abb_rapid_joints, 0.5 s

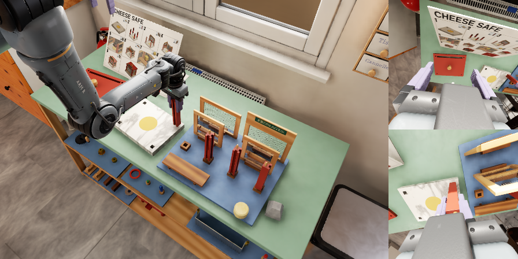R joints 1 -1 -3 81 5 -82 4, 431 -224 142, -1 1 -100, -11 -99 -1, 28. L joints 30 -2 11 74 -29 -106 19, 587 259 341, 0 0 -100, 0 -100 0, 94. Torso joints 786. Base. Camera -177 -714 978, 52 34 -79, 55 -84 0
T_ROB_R: MoveAbsJ [1.2,-1.2,-2.9,80.9,5.2,-82.4,3.7], vmax, fine, tool0;
T_ROB_R: g_MoveTo 27.5;
T_ROB_L: MoveAbsJ [30.3,-2.3,10.8,74.3,-28.6,-105.6,19.4], vmax, fine, tool0;
T_ROB_L: g_MoveTo 94.0;
Set_torso [786.0];
Set_base [0.0,0.0,0.0];

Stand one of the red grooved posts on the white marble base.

T_ROB_R: MoveAbsJ [1.4,-1.2,-2.8,80.2,5.2,-81.9,3.7], vmax, fine, tool0;
T_ROB_R: g_MoveTo 0.0;
Set_base [0.0,0.2,0.0];
